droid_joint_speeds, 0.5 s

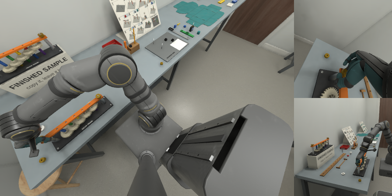R joints 0 21 65 103 -32 33 19, 316 413 90, 0 0 -100, 50 87 0, 17, tips 14 19 91, 14 59 91, 5 36 62. Torso joints 420. Base. Camera -17 115 551, 31 -32 -90, -72 -69 0

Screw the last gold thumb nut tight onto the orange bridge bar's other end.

[-0.10, 0.14, -0.12, -0.13, -0.08, 0.04, -0.04, 0.81, 0.000, -0.001, -0.001, 0.000, 0.000, 0.000, 0.000, 0.000, 0.000, 0.000, 0.000, 0.000, 0.000]
